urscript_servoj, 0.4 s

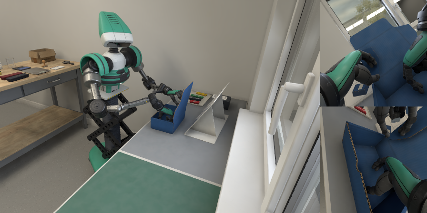R joints 47 34 -46 98 54 -65 -7, 533 -69 16, 1 0 -100, 65 76 1, 61, tips 14 7 124, 23 84 125, 6 83 124, -10 40 65, -22 39 58. L joints 25 27 -37 113 -20 -34 52, 586 43 125, 72 -25 -65, -62 18 -76, 29, tips 15 -25 124, 24 -70 125, 7 -68 125, -10 -40 66, -21 -39 60. Torso joints 229. Base. Camera 1042 -1139 710, -42 80 -44, 88 48 3
servoj([0.8186, 0.5904, -0.8085, 1.7120, 0.9471, -1.1334, -0.1192]) # right
rq_move(92) # right
set_thumb([0.014, 0.007, 0.124]) # right
set_index([0.023, 0.084, 0.125]) # right
set_middle([0.006, 0.083, 0.124]) # right
set_ring([-0.010, 0.040, 0.065]) # right
set_little([-0.022, 0.039, 0.058]) # right
servoj([0.4318, 0.4792, -0.6470, 1.9778, -0.3555, -0.5921, 0.9074]) # left
rq_move(177) # left
set_thumb([0.015, -0.025, 0.124]) # left
set_index([0.024, -0.070, 0.125]) # left
set_middle([0.007, -0.068, 0.125]) # left
set_ring([-0.010, -0.040, 0.066]) # left
set_little([-0.021, -0.039, 0.060]) # left
set_torso([0.229])
set_base([0.000, 0.000, 0.0000])

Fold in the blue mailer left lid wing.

servoj([0.7978, 0.5889, -0.8180, 1.6900, 0.9417, -1.1055, -0.1364]) # right
rq_move(97) # right
set_thumb([0.015, 0.010, 0.125]) # right
set_index([0.024, 0.084, 0.125]) # right
set_middle([0.006, 0.083, 0.125]) # right
set_little([-0.021, 0.040, 0.058]) # right
servoj([0.4562, 0.4599, -0.6432, 1.9316, -0.3554, -0.5777, 0.9059]) # left
rq_move(172) # left
set_thumb([0.015, -0.025, 0.125]) # left
set_index([0.025, -0.072, 0.126]) # left
set_middle([0.006, -0.070, 0.126]) # left
set_ring([-0.010, -0.041, 0.066]) # left
set_little([-0.022, -0.039, 0.060]) # left
set_base([0.000, 0.000, -0.0001])
